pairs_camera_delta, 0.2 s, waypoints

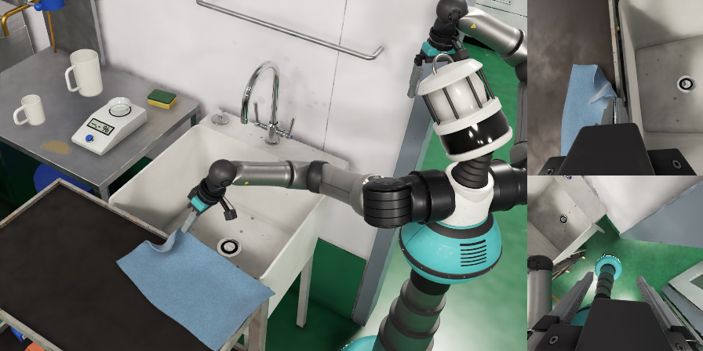R 428 -221 1419, -4 73 68, 97 -13 21, 80. L -210 141 1476, -48 65 60, 49 -37 79, 3. Camera 2072, 4 -73 -68

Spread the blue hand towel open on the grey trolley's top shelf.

R: position x=+0 y=+0 z=+0 | L: position x=+4 y=+5 z=+17 rotation rx=-9.9 ry=-4.4 rz=+4.2 grip=-3
